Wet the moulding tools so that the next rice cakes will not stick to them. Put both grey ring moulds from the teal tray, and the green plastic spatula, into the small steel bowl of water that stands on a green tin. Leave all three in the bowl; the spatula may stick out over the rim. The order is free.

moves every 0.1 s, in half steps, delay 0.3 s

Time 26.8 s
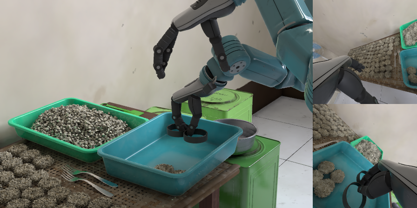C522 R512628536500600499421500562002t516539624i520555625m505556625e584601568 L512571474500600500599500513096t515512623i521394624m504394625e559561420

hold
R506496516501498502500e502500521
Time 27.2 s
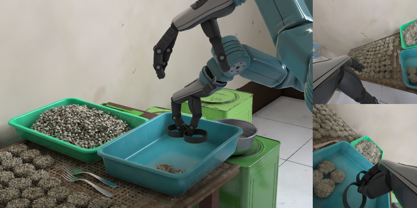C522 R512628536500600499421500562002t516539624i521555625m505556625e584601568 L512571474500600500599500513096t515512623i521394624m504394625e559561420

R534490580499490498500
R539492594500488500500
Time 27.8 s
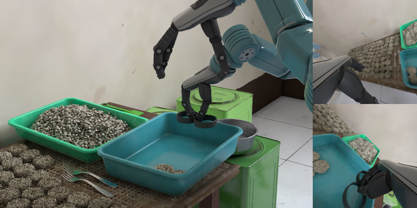C522 R520626555499600499416500555002t516539624i521555625m505556625e593602584 L512571474500600500599500513096t515512623i521394624m504394625e559561420

R542508599500488500500
R542512599500488500500
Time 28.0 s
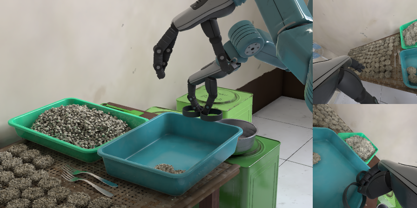C522 R525626565499600499414500551002t516539624i521555625m505556625e600599595 L512571474500600500599500513096t515512623i521394624m504394625e559561420

R541518598500488500500
R540526596500486500500
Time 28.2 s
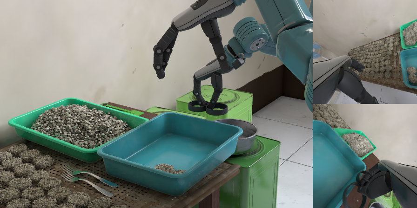C522 R529626576500600500412500547002t516539624i521555625m505556625e607595605 L512571474500600500599500513096t515512623i521394624m504394625e559561420

R539534594500486500500e563418554
R538540593500488500500e554424541
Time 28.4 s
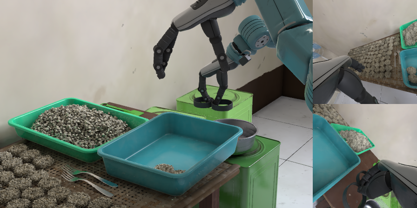C522 R533627584500600499410500544002t516539624i521555625m505556625e616588614 L512571474500600500599500513096t515512623i521394624m504394625e559561420

R539544592501488502500e545434528
R539546592501488502500
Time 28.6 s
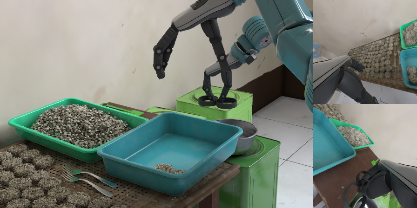C522 R538631596500600499407500538002t516539624i521555625m505556625e623579622 L512571474500600500599500513096t515512623i521394624m504394625e559561420

R537550588502488499500
R533554579500488500500
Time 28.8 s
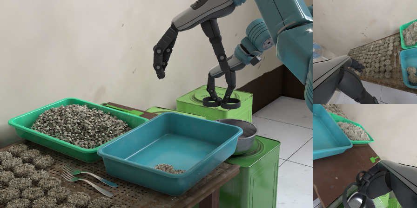C522 R542635606500600499406500534002t516539624i521555625m505556625e629571626 L512571474500600500599500513096t515512623i521394624m504394625e559561420

R527558566500490500500
R519550547501492502500
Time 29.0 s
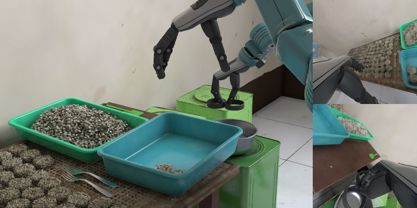C522 R546640615500600499404500529002t516539624i521555625m505556625e633564629 L512571474500600500599500513096t515512623i521394624m504394625e559562420

R510538527501494502500 L500500500
R505520511
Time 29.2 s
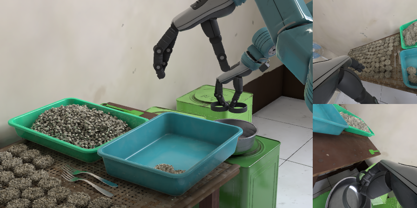C522 R550646623500600499403500525002t516539624i521555625m505556625e634560631 L512571474500600500599500513096t515512623i521394624m504394625e559561420

R502508503
hold
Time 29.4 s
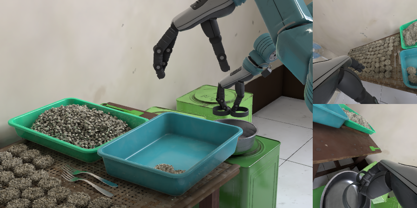C522 R551650627500600499403500523002t516539624i521555625m505556625e633560631 L512571474500600500599500513096t515512623i521394624m504394625e559561420

hold
Rm500493496
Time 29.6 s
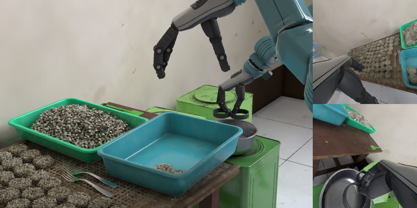C522 R552653628499600500402499522002t516539624i521555625m505556625e633561631 L512571474500600500599500513096t515512623i521394624m504394625e559561420

R500506500
R500520500t500514495
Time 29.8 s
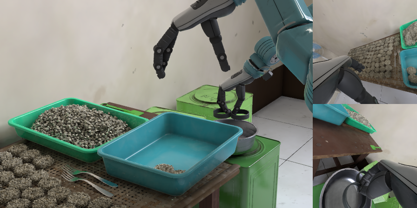C522 R552653628499600500402499522002t516539624i521555625m505556625e633561631 L512571474500600500599500513096t515512623i521394624m504394625e559561420

R500540500
R500560500
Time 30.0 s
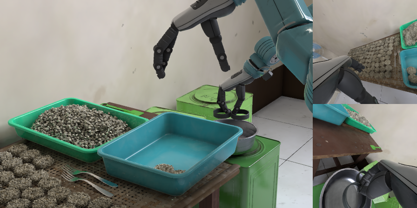C522 R552653628499600500402499522002t516538624i521555625m505556625e633561631 L512571474500600500599500513096t515512623i521394624m504394625e559561420

R498570501m500493497
R498574501
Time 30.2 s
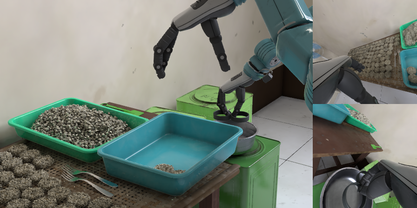C522 R552656628499600500402499522002t516538624i521555625m505556625e633562630 L512571474500600500599500513096t515512623i521394624m504394625e559561420

R501566502
R503552501
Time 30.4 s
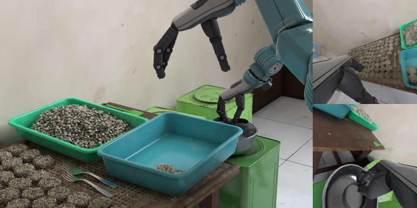C522 R552663629499600500402499522002t516538624i521555625m505556625e631567628 L512571474500600500599500513096t515512623i521394624m504394625e559561420

R500538500
R499530498
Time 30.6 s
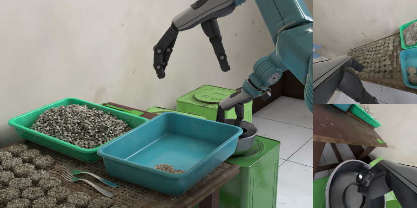C522 R551669629499600500402499522002t516538624i521555625m505556625e629572625 L512571474500600500599500513096t515512623i521394624m504394625e559561420

R500520500t500507497i500496498m500496498
R500510500t500499500i500499500m500499500
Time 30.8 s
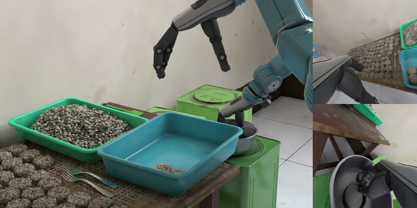C522 R552675629499600500402499522002t516538624i521555625m505556625e627576623 L512571474500600500599500513096t515512623i521394624m504394625e559561420

Ri500501500m500501500
R500500500t500499500i500502500m500502500
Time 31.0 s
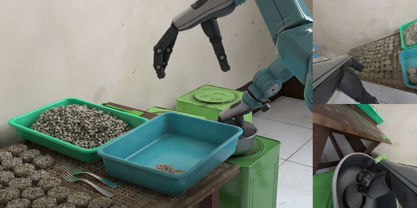C522 R552678629499600500402499522002t516538624i521555625m505556625e626578622 L512571474500600500599500513096t515512623i521394624m504394625e559561420

Rt500499500i500503500m500503500
Rt500498500i500503500m500503500
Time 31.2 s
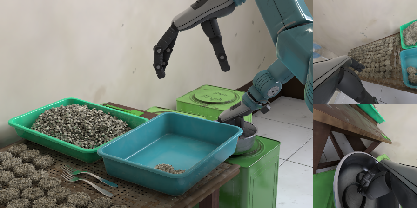C522 R551679629499600500402499522004t516537624i521555625m505556625e625579621 L512571474500600500599500513096t515512623i521394624m504394625e559561420

Rt500497500i500504500m500503500
hold
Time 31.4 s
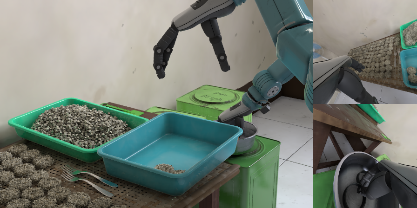C522 R552679629499600500402499522007t516536624i521557625m505558625e625579621 L512571474500600500599500513096t515512623i521394624m504394625e559561420

hold
Rt499499500
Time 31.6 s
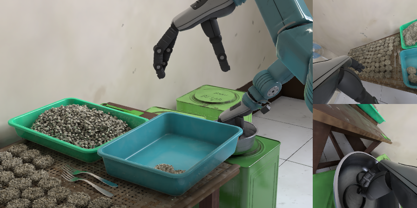C522 R552679629499600500402499522009t516535624i521559625m505560625e625579621 L512571474500600500599500513096t515512623i521394624m504394625e559561420

Rm499501500
hold
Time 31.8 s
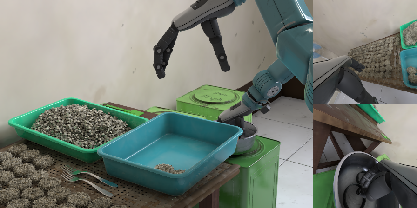C522 R552679629499600500402499522013t516533624i521561625m505561625e625579621 L512571474500600500599500513096t515512623i521394624m504394625e559561420

Rt500499500
Ri500501500
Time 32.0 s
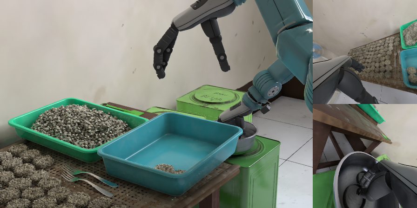C522 R552679629499600500402499522013t516533624i521561625m505561625e625579621 L512571474500600500599500513096t515512623i521394624m504394625e559561420

hold
R500496500t500497500i500503500m500502500
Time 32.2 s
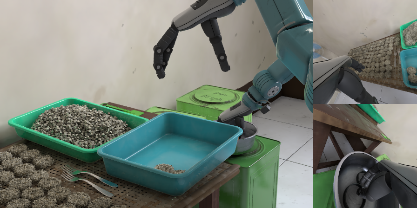C522 R552679629499600500402499522014t515533624i521561625m504562625e625579621 L512571474500600500599500513096t515512623i521394624m504394625e559561420

R500482500
R501460502m500502500
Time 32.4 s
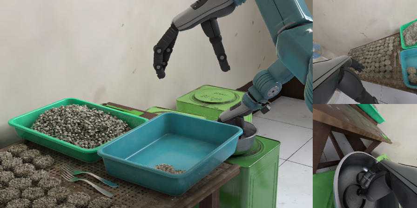C522 R552679629499600500402499522015t515532624i521561625m504562625e625579621 L512571474500600500599500513096t515512623i521394624m504394625e559561420

R500432500
R500412500
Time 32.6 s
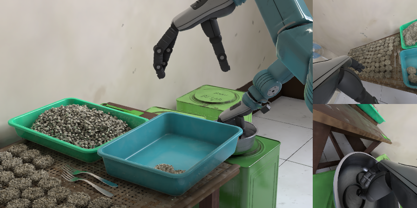C522 R552678629499600500402499522017t515531624i521563625m504563625e625579621 L512571474500600500599500513096t515512623i521394624m504394625e559561420

R500402500e520426542
R500402500e515422541
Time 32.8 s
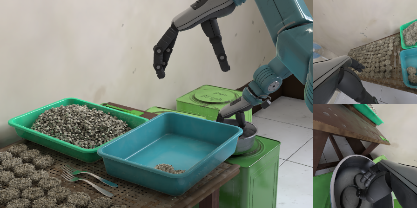C522 R552675629499600500402499522020t515529624i521564625m504564625e627576623 L512571474500600500599500513096t515512623i521394624m504394625e559561420

R499422498e510438529
R499448498e507460517
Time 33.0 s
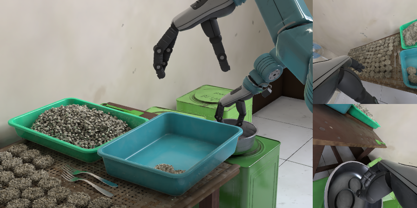C522 R552663629499600500402499522020t515529624i521564625m504564625e630570626 L512571474500600500599500513096t515512623i521394624m504394625e559561420

R498474501e501480509
Re499494503
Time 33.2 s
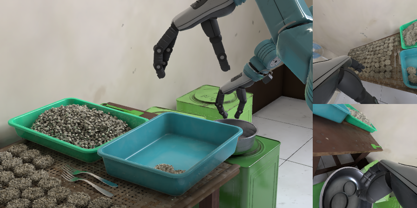C522 R552653629499600500402499522020t515529624i521564625m504564625e632562630 L512571474500600500599500513096t515512623i521394624m504394625e559561420

R500498500
hold
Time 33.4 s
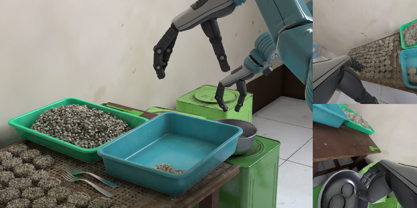C522 R552649629499600500402499522020t515529624i521564625m504564625e633558632 L512571474500600500599500513096t515512623i521394624m504394625e559561420

hold
Rt504502500i500505501m500501500
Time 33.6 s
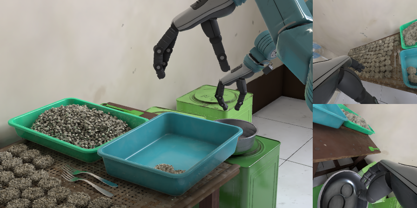C522 R552648629499600500402499522020t515529624i521564625m504564625e633557633 L512571474500600500599500513096t515512623i521394624m504394625e559561420

Rt527513497i501523501m500512503
Rt546532485i503551493m500545503
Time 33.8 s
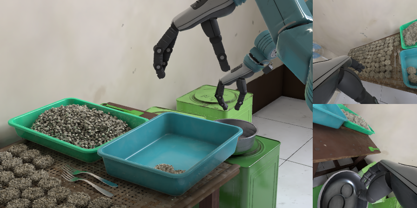C522 R552648629499600500402499522020t515529624i521564625m504564625e633557633 L512571474500600500599500513096t515512623i521394624m504394625e559561420

Rt546548469i504562480m500573488
Rt522556458i504554472m501568478
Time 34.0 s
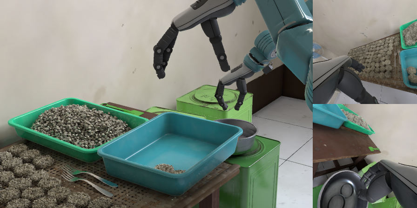C522 R552648629499600500402499522021t518530624i521567626m504565625e633557633 L512571474500600500599500513096t515512623i521394624m504394625e559561420

Rt496547463i503529480
Rt488529475i501512489
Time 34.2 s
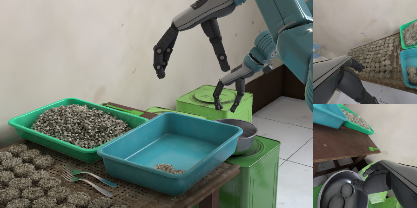C522 R552648629499600500402499522034t551548618i523600624m504593630e633557633 L512571474500600500599500513096t515512623i521394624m504394625e559561420

Rt496510490i501502498m500502498
Rt497498504i501493507m500479513
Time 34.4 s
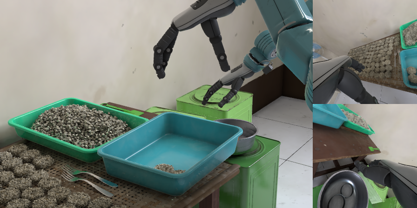C522 R552648629499600500402499522039t569584590i526635605m504640614e633557633 L512571474500600500599500513096t515512623i521394624m504394625e559561420

Rt493489514i502485513m500422513
Rt483483518i502474519m501397475
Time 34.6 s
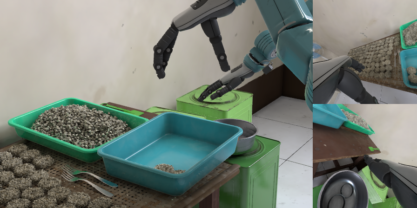C522 R552648629499600500402499522028t560601575i526641600m504647608e633557633 L512571474500600500599500513096t515512623i521394624m504394625e559561420

Rt476480516i502480513m501421441
Rt482487507i501487507
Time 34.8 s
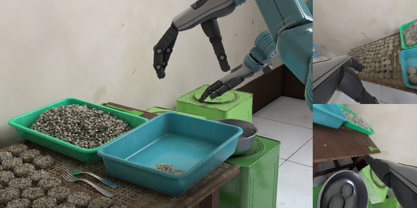C522 R552648629499600500402499522021t559600578i527637604m504634617e633557633 L512571474500600500599500513096t515512623i521394624m504394625e559561420

Rt488493502i500492503
Rt496498499m500501493
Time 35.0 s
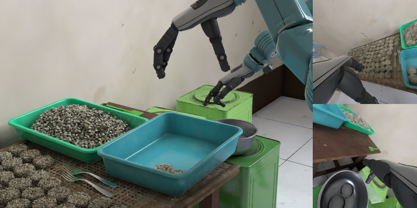C522 R552648629499600500402499522000t548589591i529621616m505553607e633557633 L512571474500600500599500513096t515512623i521394624m504394625e559561420

Rt499498500
R491500501
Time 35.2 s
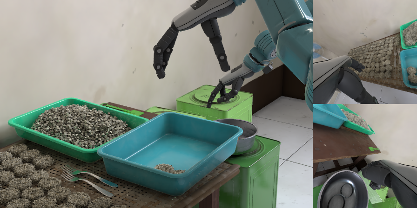C522 R552648629499600500402499522000t537581595i529615619m505539571e633557633 L512571474500600500599500513096t515512623i521394624m504394625e559561420

R474498505
R450496507
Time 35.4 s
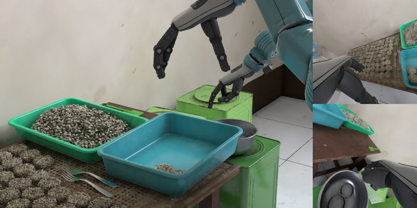C522 R552648629499600500402499522000t533580594i529611621m505540565e633557633 L512571474500600500599500513096t515512623i521394624m504394625e559561420

R426494508
R408492510
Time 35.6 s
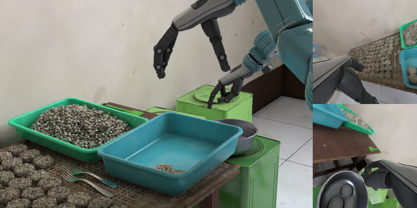C522 R550648629499600500402499522000t533578595i529610621m505540564e633557633 L512571474500600500599500513096t515512623i521394624m504394625e559561420

R400492511
R396490514
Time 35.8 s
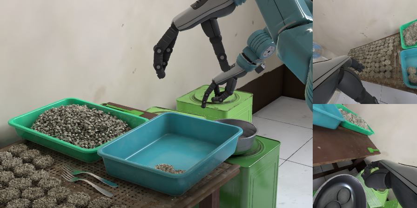C522 R546648629499600500402499522000t533578595i529610621m505540564e628557634 L512571474500600500599500513096t515512623i521394624m504394625e559561420

R395490515
R395490515500500500500
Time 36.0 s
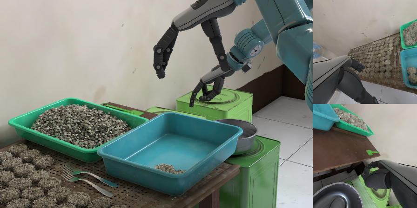C522 R537647630499600500402500522000t533578595i529610621m505540564e620558637 L512571474500600500599500513096t515512623i521394624m504394625e559561420

R395490515
R396488514
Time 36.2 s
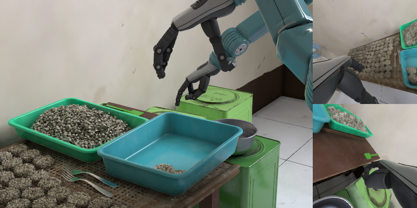C522 R523646632500600500402500522000t533578595i529610621m505540564e610558638 L512571474500600500599500513096t515512623i521394624m504394625e559561420

R400488511
R416490508
